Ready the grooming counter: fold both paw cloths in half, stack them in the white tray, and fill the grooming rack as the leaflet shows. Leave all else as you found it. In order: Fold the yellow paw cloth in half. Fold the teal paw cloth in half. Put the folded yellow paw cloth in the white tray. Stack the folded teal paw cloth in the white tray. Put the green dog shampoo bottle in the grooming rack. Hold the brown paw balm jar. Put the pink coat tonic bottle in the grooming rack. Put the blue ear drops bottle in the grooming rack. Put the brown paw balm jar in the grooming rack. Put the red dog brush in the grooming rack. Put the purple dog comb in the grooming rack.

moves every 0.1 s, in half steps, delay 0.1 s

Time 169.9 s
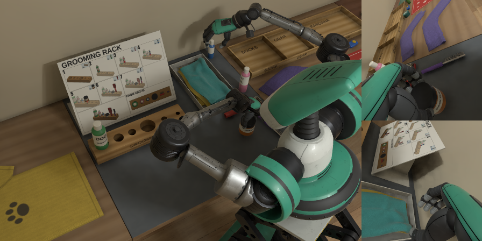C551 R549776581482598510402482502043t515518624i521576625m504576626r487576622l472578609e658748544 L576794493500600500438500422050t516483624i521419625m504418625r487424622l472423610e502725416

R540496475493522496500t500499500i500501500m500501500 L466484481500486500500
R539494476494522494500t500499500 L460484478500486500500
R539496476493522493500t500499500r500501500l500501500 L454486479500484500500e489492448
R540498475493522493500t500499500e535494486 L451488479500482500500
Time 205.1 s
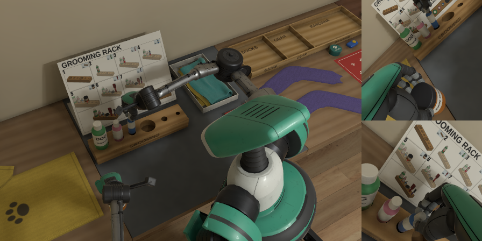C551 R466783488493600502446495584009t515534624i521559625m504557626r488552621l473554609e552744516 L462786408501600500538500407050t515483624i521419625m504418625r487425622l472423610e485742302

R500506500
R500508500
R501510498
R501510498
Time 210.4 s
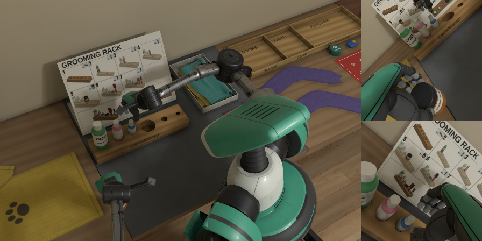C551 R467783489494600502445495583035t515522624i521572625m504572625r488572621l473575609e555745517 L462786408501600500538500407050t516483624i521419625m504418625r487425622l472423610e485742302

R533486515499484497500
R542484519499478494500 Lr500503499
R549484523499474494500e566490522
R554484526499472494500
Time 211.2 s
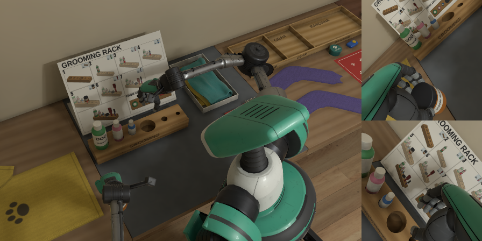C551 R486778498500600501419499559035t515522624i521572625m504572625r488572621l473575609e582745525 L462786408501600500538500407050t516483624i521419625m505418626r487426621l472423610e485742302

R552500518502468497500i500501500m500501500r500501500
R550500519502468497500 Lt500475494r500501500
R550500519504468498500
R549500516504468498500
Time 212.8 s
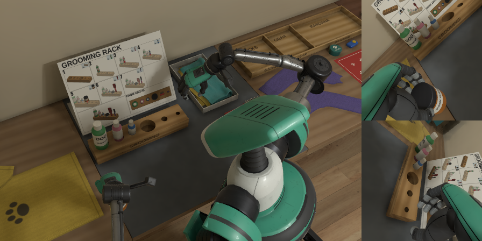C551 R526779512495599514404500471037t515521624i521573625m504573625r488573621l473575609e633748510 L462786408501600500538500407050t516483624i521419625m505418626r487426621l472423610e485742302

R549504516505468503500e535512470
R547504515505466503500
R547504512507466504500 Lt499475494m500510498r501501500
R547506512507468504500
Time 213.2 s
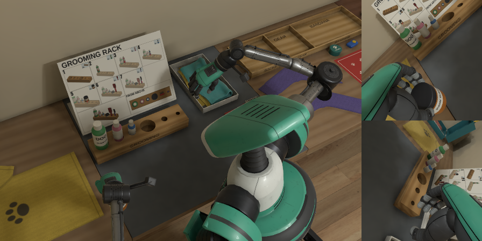C551 R534780515489598516412498452037t515521624i521573625m504573625r488573621l473575609e639749505 L462785408500600500538500407050t516483624i521419625m505418626r487426621l472423610e485742302

R545508511506468506500
R544508513506468506500
R544508513507468507500
R542508512507468507500
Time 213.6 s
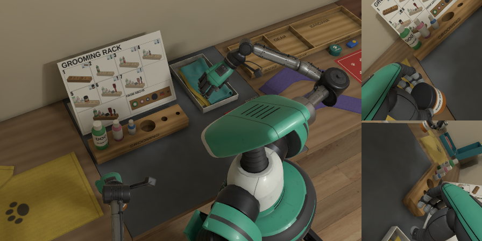C551 R544782519480596518427497432037t515521624i521573625m504573625r488573621l473575609e645752499 L462786408501600500538500407050t514483624i521419625m504418626r488425621l472423610e485742302

R540510511507470507500
R540510511507470507500
R539510510506468509500e508516486
R538510511506468509500
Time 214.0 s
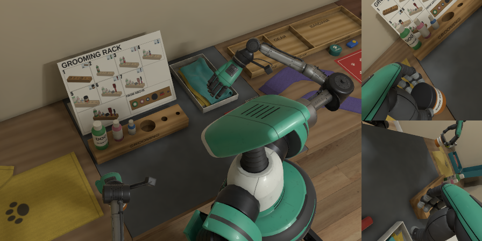C551 R552783521470594517444497417037t515521624i521573625m504573625r488573621l473575609e648754495 L462786408501600500538500407050t514483624i521419625m504418626r488425621l472423610e485742302

R536512510506470509500 Lt502475494r500502500
R536512510506470509500
R536514510506470509500
R536514510505470510500
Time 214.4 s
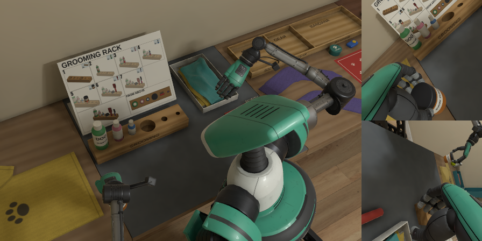C551 R559786523460591514464498407037t515521624i521573625m504573625r488573621l473575609e649756493 L462786408501600500538500407050t515483624i521419625m504418626r487425622l472423610e485742302

R534514509505470510500
R531516510505470510500
R530518509504470512500
R527520510502470513500
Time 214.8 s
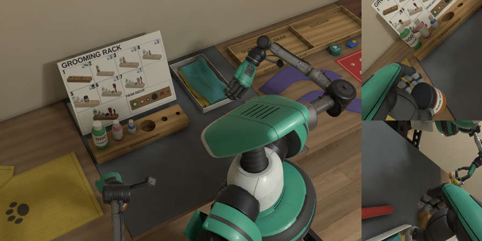C551 R565789525451587507484499401037t515521624i521573625m504573625r488573621l473575609e649757492 L462786408501600500538500407050t515483624i521419625m504418626r487425622l472423610e485742302

R525522509498470511500
R523524509496468510500
R523526509495470509500e484506523
R520526510493470507500
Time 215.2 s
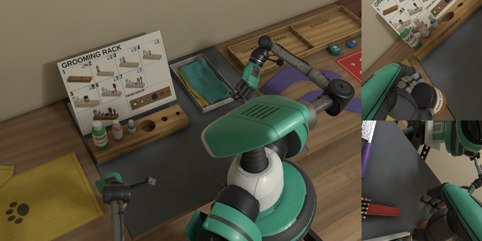C551 R570793526443582494507497400037t515521624i521573625m504573625r488573621l473575609e647758495 L462786408501600500538500407050t515483624i521419625m504418626r487425622l472423610e485742302

R518526509492470509500
R516526508490470508500
R515528507490470508500
R512526507491472506500
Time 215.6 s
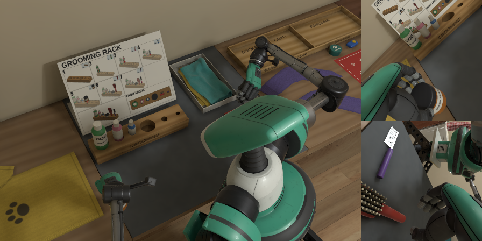C551 R573799527441577476528492404037t515521624i521573625m504573625r488573621l473575609e643758500 L462785408500600500538500407050t515483624i521419625m504418626r487425622l472423610e485743302

R510522506492476505500
R509518505493482503500
R507514504495486504500
R503510502496490502500
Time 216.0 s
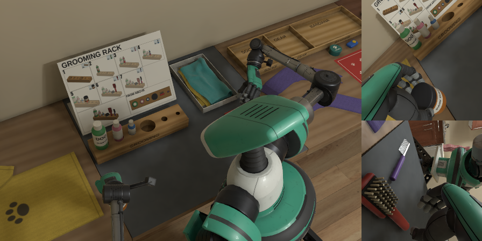C551 R575803528443573463543488410037t515521624i521573625m504573625r488573621l473575609e639757505 L462786408501600500538500407050t515483624i521419625m504418626r487425622l472423610e485743302

R502506501499492502500
hold
hold
hold
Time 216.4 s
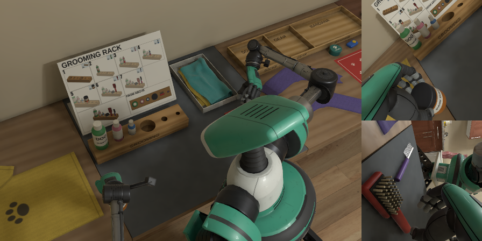C551 R576804528444572460547488413037t515521624i521573625m504573625r488573621l473575609e638756506 L462786408501600500538500407050t515483624i521419625m504418626r487425622l472423610e485743302

L504498505
L506496513
L511496523500502500500
L514494530
L521494539500502500500
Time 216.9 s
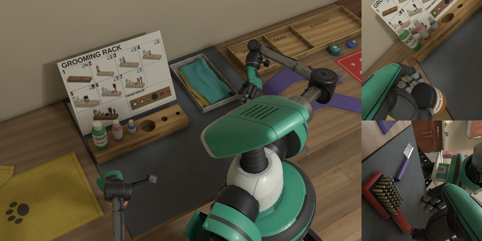C551 R576804528444572460547488413037t515521624i521573625m504573625r488573621l473575609e638756506 L463785410501600500537500407050t515483624i521419625m504418626r487425622l472423610e483741304

L524492545500504500500e473470540
L526492556
L528492562500504500500
L530494566500504500500
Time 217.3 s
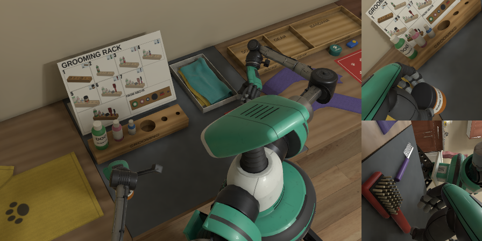C551 R576804528444572460547488413037t515521624i521573625m504573625r488573621l473575609e638756506 L468784421501600500535500406050t515483624i521419625m504418626r487425622l472423610e475734315

R500500500 L528494564502506501500
L526494565
L526494565502504501500e479472569
L525496567500504500500
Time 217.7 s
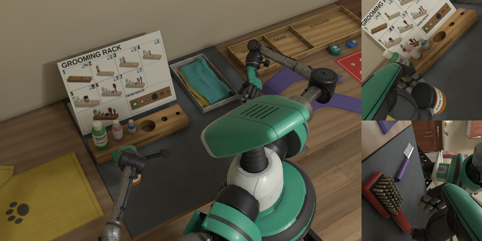C551 R576804529444572460547488413037t515521624i521573625m504573625r488573621l473575609e638756506 L472783433500600500532500405050t515483624i521419625m504418626r487425622l472423610e471731325

L524496569500506500500
L522500567
L522496567502504501500e494484571
L522498567502504501500
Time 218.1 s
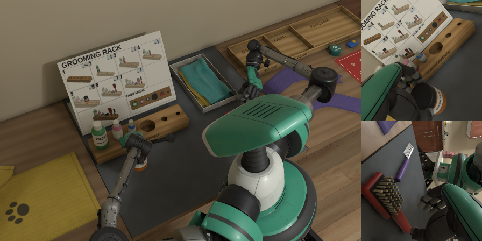C551 R576804529444572460547488413037t515521624i521573625m504573625r488573621l473575609e638756506 L477783449501600499529499404050t515483624i521419625m504418626r487425622l472423610e467725344

L522498567502504501500
L522494567503506499500
L523500566e505494569
L523500566502506501500
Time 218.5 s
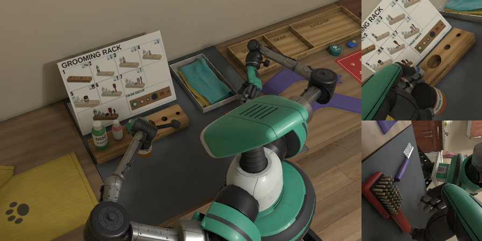C551 R576804529444572460547488413037t515521624i521573625m504573625r488573621l473575609e638756506 L481783463501600500525500403050t515483624i521419625m504418626r487425622l472423610e466724359

L521502565
L518504565500506500500
L515504568e514504565
L507504568502504501500
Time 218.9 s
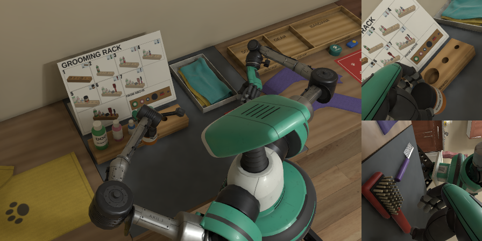C551 R576804529444572460547488413037t515521624i521573625m504573625r488573621l473575609e638756506 L485783475500600500522499402050t515483624i521419625m504418626r487425622l472423610e467725369

L501506567
L493510561
L485512554
L483516539
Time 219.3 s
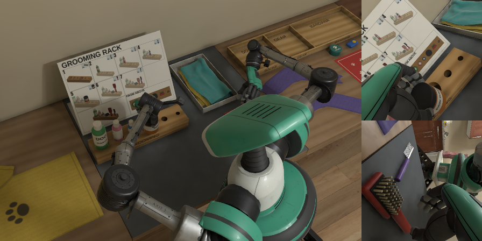C551 R576804529444572460547488413037t515521624i521573625m504573625r488573621l473575609e638755506 L484785490500600500520500402050t515483624i521419625m504418626r487425622l472423610e471728384

L486520527
L492518514
L496514507
hold
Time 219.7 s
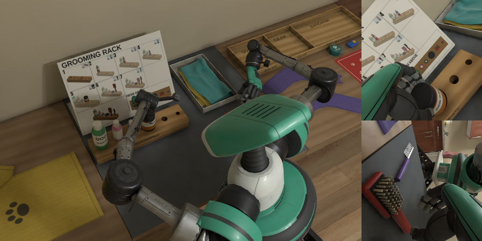C551 R576804529444572460547488413037t515521624i521573625m504573625r488573621l473575609e638755506 L482789495500600500520500402050t515483624i521419625m504418626r487425622l472423610e472731388

hold
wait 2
L500498500
L501500503500500504500
L500502504e506492509
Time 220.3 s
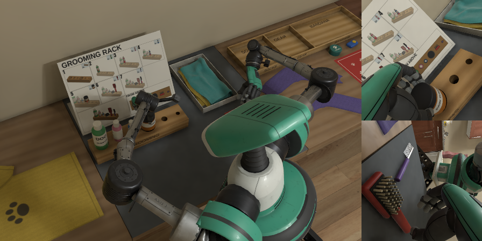C551 R576804529444572460547488413037t515521624i521573625m504573625r488573621l473575609e638755506 L482790495500600500520500402050t515483624i521419625m504418626r487425622l472423610e472731388

L500502504500500504500
L499504502
L500502500
L501504498
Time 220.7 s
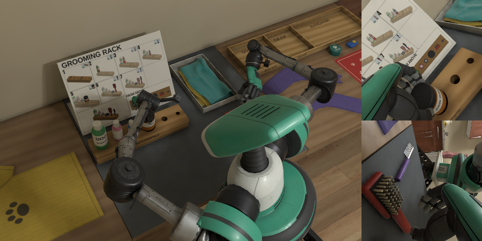C551 R576804529444572460547488413037t515521624i521573625m504573625r488573621l473575609e638756506 L481791496497600500520500402050t515483624i521419625m504418626r487425622l472423610e473731389

L500506500
L500508500
L500510500
L501512498
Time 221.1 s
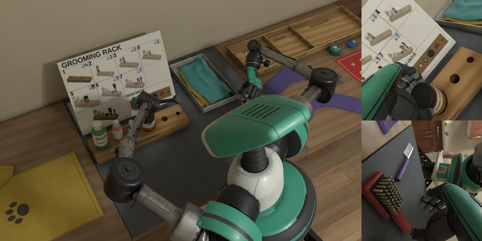C551 R576804529444572460547488413037t515521624i521573625m504573625r488573621l473575609e638756506 L481793496497600500520500402050t515483624i521419625m504418626r487425622l472423610e473732389

L501512498
L501510498
L500510500
L500510500
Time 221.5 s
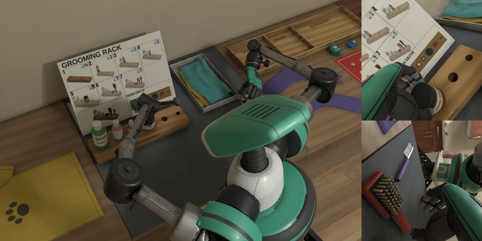C551 R576804529444572460547488413037t515521624i521573625m504573625r488573621l473575609e638756506 L481795496497600500520500402050t515483624i521419625m504418626r487425622l472423610e472733390

L500510500
L501510498
L501510498
L501510498
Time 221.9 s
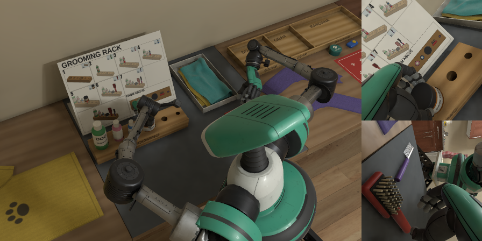C551 R576804529444572460547488413037t515521624i521573625m504573625r488573621l473575609e638756506 L481798496497600500520500402050t515483624i521419625m504418626r487425622l472423610e472734390

L500510500
L500510500
L500510500
L500510500
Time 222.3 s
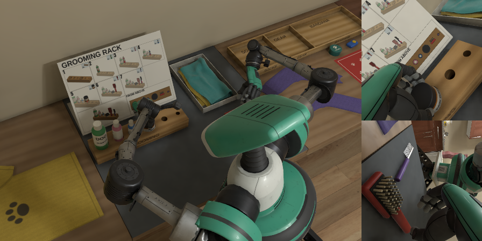C551 R576804529444572460547488413037t515521624i521573625m504573625r488573621l473575609e638756506 L481800496497600500520500402050t515483624i521419625m504418626r487425622l472423610e472735390

L500508500
L500498500
hold
hold
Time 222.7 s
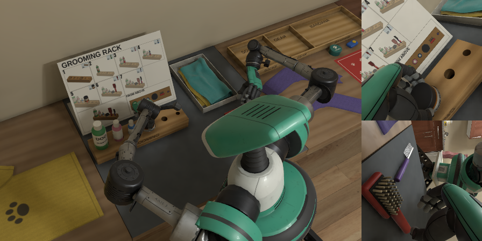C551 R576804528444572460547488413037t515521624i521573625m504573625r488573621l473575609e638756506 L481800496497600500520501402050t515483624i521419625m504418626r487425622l472423610e472735390

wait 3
Lt501486498i500508500m500506499r500501500
Lt500499500i500501500m500501500r500501500
Lt500501500i500499500m500499500r500499500l500499500
Lt500501500i500498500m500498500r500498500l500498500
Lt500501500i500498500m500498500r500497500l500497500
hold
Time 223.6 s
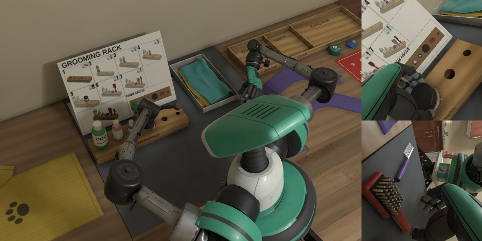C551 R576804529444572460547488413037t515521624i521573625m504573625r488573621l473575609e638756506 L481800496497600500520500402054t515485624i521417626m504416626r487424622l472422610e472735390

Lt500507500i500495500m500495500r500492500l500492500
Li500497500m500497500r500491500l501494500
Li500499500m500500499
Lt500502500l500498500
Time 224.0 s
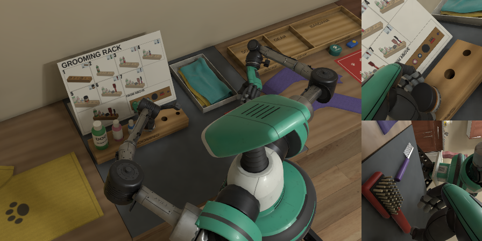C551 R576804529444572460547488413037t515521624i521573625m504573625r488573621l473575609e638756506 L481800496497600500520500402064t515491624i521413626m504412626r487416622l472414610e472735390

L501498498t500505500i500496500m500497500r500494500l500493499
L501496498t500505500
L500482500
L500460500t500503500i500497500m500497500r500497500l500497499
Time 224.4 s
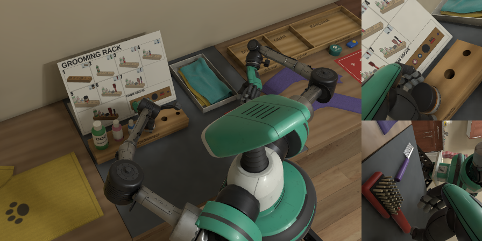C551 R576804529444572460547488413037t515521624i521573625m504573625r488573621l473575609e638756506 L481799496497600500520500402072t515496624i521410626m504410626r487409622l473409609e472735390

L501442494500502500500t500502500
L506442483
L507448469501504498500
L510456457500504496500e487474459
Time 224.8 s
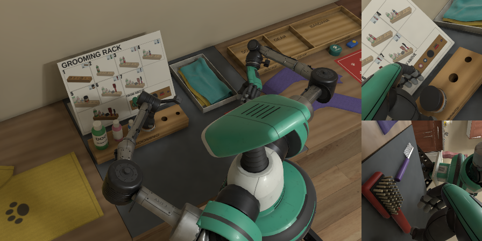C551 R576804529444572460547488413037t515521624i521573625m504573625r488573621l473575609e638756506 L482789494497600500519501402075t515498624i521408626m504408626r487408622l472406608e472732388

L511464448500506496500
L513470445500506496500
L508480441499506497500
L501482442498508499500
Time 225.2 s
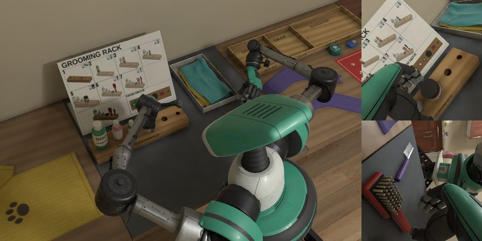C551 R576804528444572460547488413037t515521624i521573625m504573625r488573621l473575609e638755506 L485782482500600501515501401075t515498624i521408626m504408626r487408622l472406607e468727375

L495486440498508499500
L488488439498508499500e486496439
L483490440498508499500
L480492441498508499500
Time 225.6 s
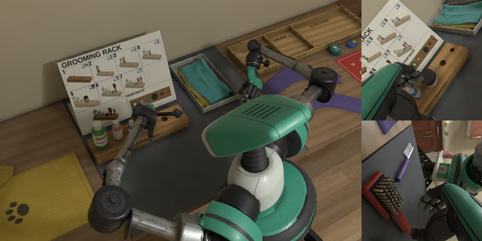C551 R576804528444572460547488413037t515521624i521573625m504573625r488573621l473575609e638756506 L483780470500600501509501400075t515498624i521408626m504408626r487408622l472406607e466727363

L476490443498508499500
L475494442498508499500
L475496442500510500500e497510440
L474498444500510500500
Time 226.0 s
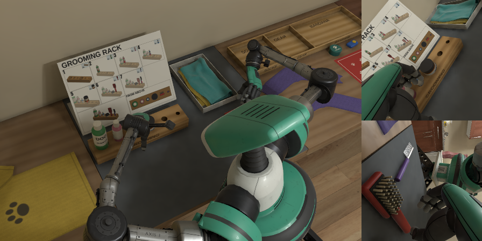C551 R576804528444572460547488413037t515521624i521573625m504573625r488573621l473575609e638756506 L479778458500600501503501400075t515498624i521408626m504408626r487408622l472406607e465729350

L473498445500510500500
L473500445498508499500
L471500444498510499500
L471502444498510499500
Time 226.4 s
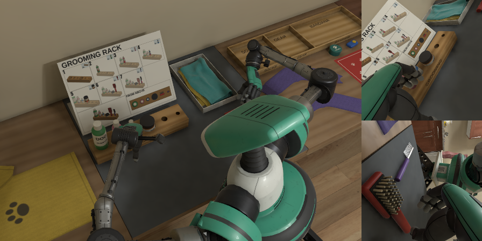C551 R576804529444572460547488413037t515521624i521573625m504573625r488573621l473575609e638756506 L474778448500600501498501400075t515498624i521408626m504408626r487408622l472406607e465732341

L470502446500510500500e511514448
L467502447500510500500
L468502450500510500500
L470504453498510499500
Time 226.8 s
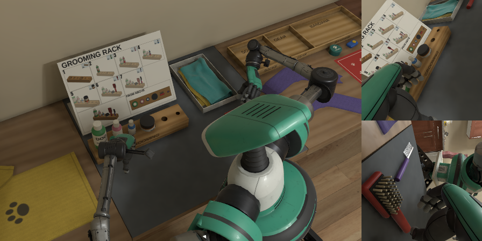C551 R576804529444572460547488413037t515521624i521573625m504573625r488573621l473575609e638755506 L468779437500600501490501400075t515498624i521408626m504408626r487408622l472406607e468735330

L474502465498508499500
L482502475
L491502485499502502500
L497500493499502502500
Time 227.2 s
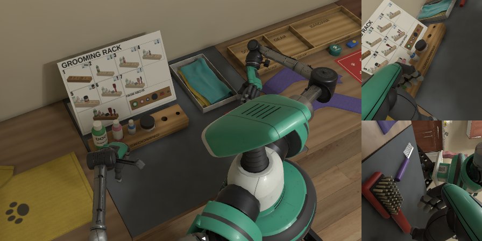C551 R576804529444572460547488413037t515521624i521573625m504573625r488573621l473575609e638755506 L463779430500600501486501401075t515498624i521408626m504408626r487408622l472406607e470739323

hold
L500500500
hold
R500502500
R500506500
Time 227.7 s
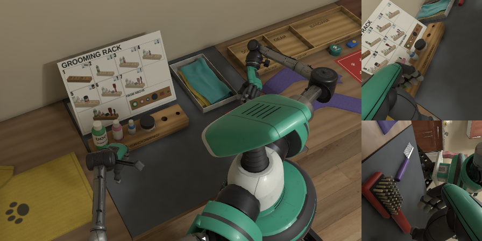C551 R576804529444572460547488413037t515521624i521573625m504573625r488573621l473575609e638755506 L463779430500600500485500401075t515498624i521408626m504408626r487408622l472406607e470739323

R501510498
R499512497
R498512499
R500512500
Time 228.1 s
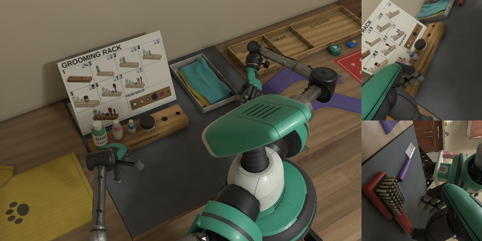C551 R576806528444572460547488413037t515521624i521573625m504573625r488573621l473575609e638755506 L463779430500600500485500401075t515498624i521408626m504408626r487408622l472406607e470739323

R500512500
R500512500e498508499
R498512499
R500510500e498514499
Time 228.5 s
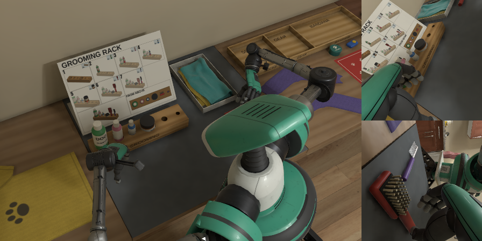C551 R575809528444572460547488413037t515521624i521573625m504573625r488573621l473575609e637756506 L463779430500600500485500401075t515498624i521408626m504408626r487408622l472406607e470739324

R500510500
R501512498e499514497
R499512497
R498510499e498514499
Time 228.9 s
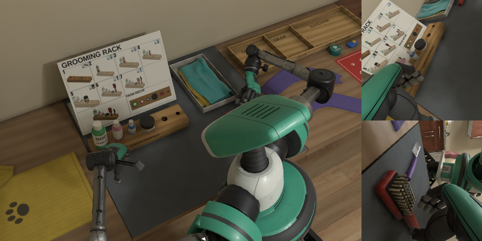C551 R575811528444572460547488413037t515521624i521573625m504573625r488573621l473575609e637758506 L463779430500600500485500401075t515498624i521408626m504408626r487408622l472406607e470738323

R500512500
R500512500e499518497
R501510498
R501508498e499514497
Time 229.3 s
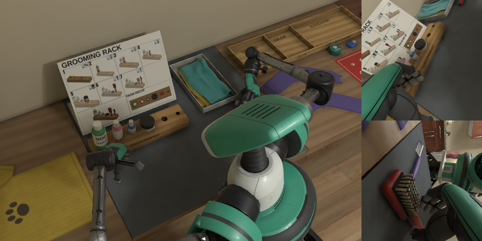C551 R575814528444572460547488413037t515521624i521573625m504573625r488573621l473575609e637760506 L463779430500600500485500401075t515498624i521408626m504408626r487408622l472406607e470739324

R500506500
R500506500
R500506500
R500504500e499510497
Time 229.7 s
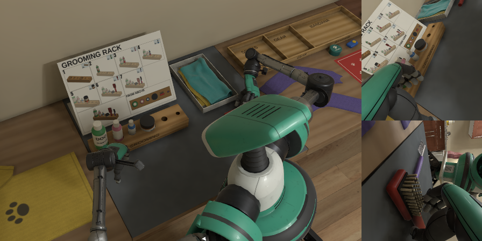C551 R575815528444572460547488413037t515521624i521573625m504573625r488573621l473575609e637762506 L463779430500600500485500401075t515498624i521408626m504408626r487408622l472406607e470739323

R500504500
hold
R501504498
R500502500
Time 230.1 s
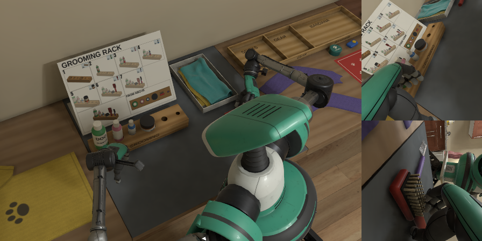C551 R575816528444572460547488413037t514521624i521573625m504573625r488573621l473575609e636763505 L463779430500600500485500401075t515498624i521408626m504408626r487408622l472406607e470738323

R500500500
hold
Rt502499500
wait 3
Rt502500500m500499500r500499500l500498500
Rt501504500i500496500m500495500r500495500l500495500
R500498500
Rt501504500i500496500
